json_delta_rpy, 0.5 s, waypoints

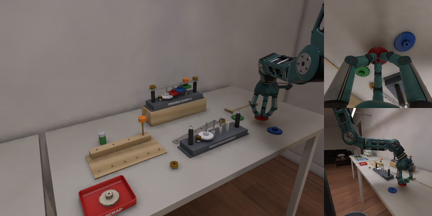R 417 -209 849, 0 0 -100, -56 83 0, 10, tips 0 -12 152, 11 7 151, -14 8 152. Base. Camera -151 546 1257, 83 -39 -40, -44 -90 -3

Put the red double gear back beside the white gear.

{"arm": {"position": {"x": -0.2, "y": 44.7, "z": 60.0}, "rotation": {"roll": 0.4, "pitch": 0.3, "yaw": -0.1}, "grip": 0.00, "thumb": {"thumb_x": 0.0, "thumb_y": 14.0, "thumb_z": -8.0}, "index": {"index_x": -18.0, "index_y": -9.0, "index_z": -11.0}, "middle": {"middle_x": 20.0, "middle_y": -12.0, "middle_z": -12.0}}}
